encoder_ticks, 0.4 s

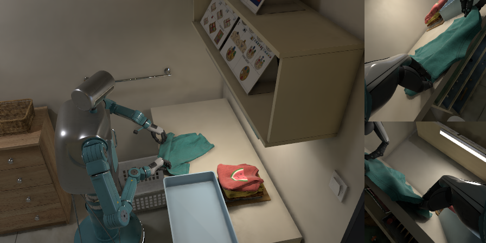R joints 19 40 -66 126 -55 -51 82, 429 -66 39, 67 25 -70, 65 24 72, 0, tips 13 38 126, 18 49 125, 5 49 126. L joints 16 51 -36 134 17 -60 38, 428 183 21, 19 -7 -98, -91 37 -20, 6, tips 15 -35 124, 21 -55 126, 4 -57 125. Torso joints 261. Base. Camera 270 -1426 1378, 15 79 -60, 98 -21 -3
2269,2504,1294,3483,1423,1463,2981,0,13,38,126,18,49,125,5,49,126,2232,2629,1642,3576,2237,1363,2481,6,15,-35,124,21,-55,126,4,-57,125,261,0,0,2048

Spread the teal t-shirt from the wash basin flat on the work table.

2269,2504,1294,3483,1423,1463,2980,0,17,61,117,20,37,120,5,43,122,2229,2628,1641,3574,2234,1366,2481,0,15,-43,125,21,-47,125,4,-49,125,261,0,0,2048
